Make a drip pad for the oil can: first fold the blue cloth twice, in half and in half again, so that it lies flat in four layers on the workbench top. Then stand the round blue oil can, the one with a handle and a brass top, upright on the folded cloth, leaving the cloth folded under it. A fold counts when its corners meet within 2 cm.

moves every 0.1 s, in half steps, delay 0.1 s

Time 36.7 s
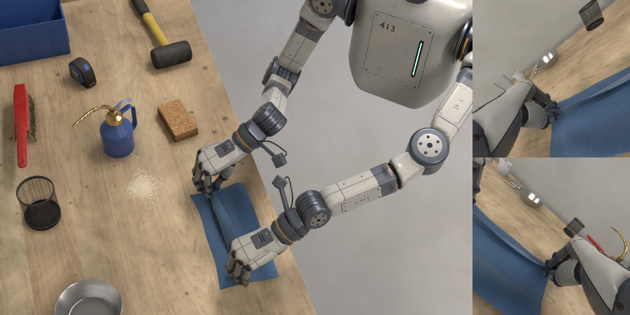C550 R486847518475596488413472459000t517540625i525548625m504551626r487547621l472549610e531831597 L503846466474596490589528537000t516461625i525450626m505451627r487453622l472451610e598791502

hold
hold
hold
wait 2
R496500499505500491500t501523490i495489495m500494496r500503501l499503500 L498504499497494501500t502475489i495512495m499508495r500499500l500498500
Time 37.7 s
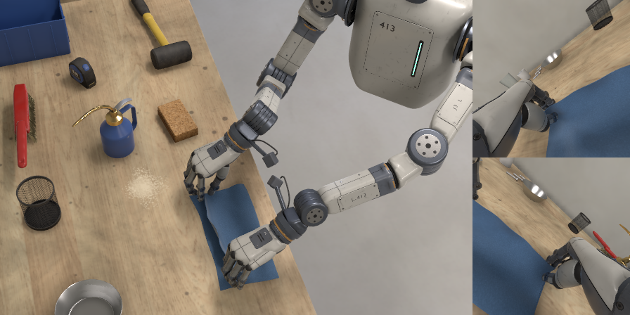C550 R485847517487599494410485458037t515521628i524572629m503576630r484580627l466580612e527830593 L501847465471595485584533543009t515464624i522441626m504439626r486437623l470435611e598792503

R475496493509500482500i497524495m501517497r504515496l503512495 L479492495495488509500t500514500i499487499m500488499r501492498l501490499
R477492494508500484500t500492498m500510497r503507498l501506496 L478492496495490507500t500504499i499497499r500495499l501495499
R479486495507500487500 L479486495496490505500
R485474495505500491500r500502499 L484474497499492504500r500498500
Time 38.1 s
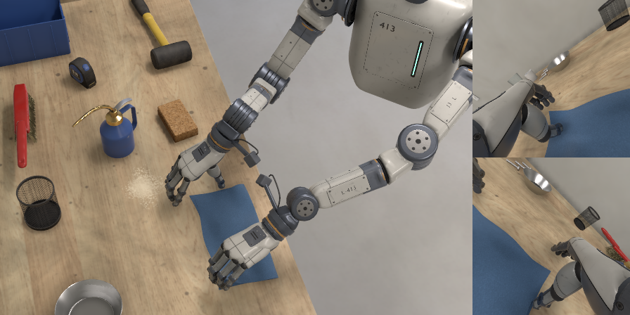C550 R480845516501600500410501457096t515487623i521605624m504605626r488607622l472601604e521826585 L495845464467592479578539549044t515483624i521424625m504424625r487424622l472421609e592792508

R491464497505498493500 L495464496499496504500
R503472491501486496500 L518462496495504507500t500500501
R514484486500474500500 L542466496495510509500
R521490482499466502500 L556470496497512509500
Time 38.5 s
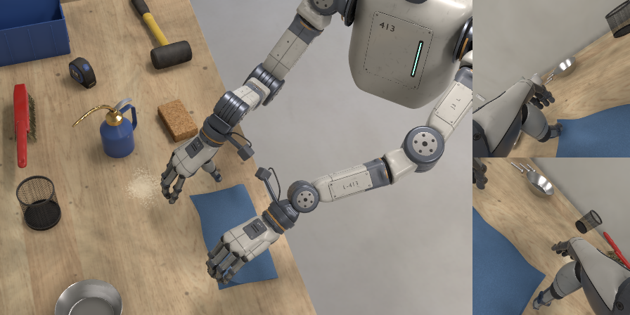C550 R480840514504600502414505448096t515488623i521606624m504606625r487607622l472601604e518823582 L499837463462590477577544547044t515483624i521424625m504424625r487423622l473421609e600793501

R521492482500464500500 L559470500496514511500
R521492482500462500500 L563474503496516511500
R520492479500462500500 L564482505496516511500e586500471
R521494482500464500500 L563488507496516511500
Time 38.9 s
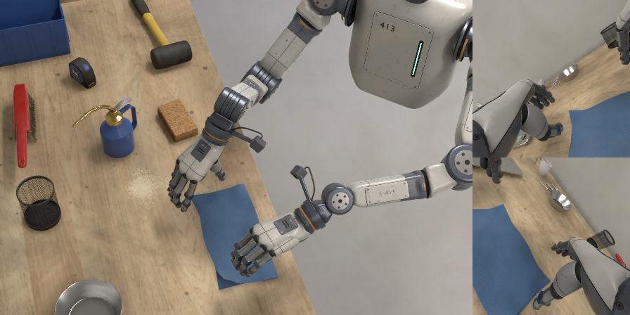C550 R484838510503600502430504429096t515488623i521606624m504606625r487607621l472601604e517822583 L510831463454586478577551538044t515483625i521424625m504424625r487423622l473421609e615794494

R521494482499464502500 L566496511496516511500
R519496481499464502500 L565502514496516511500
R519498481498464499500 L565506514497516509500
R519500481498466499500 L563508514497514509500
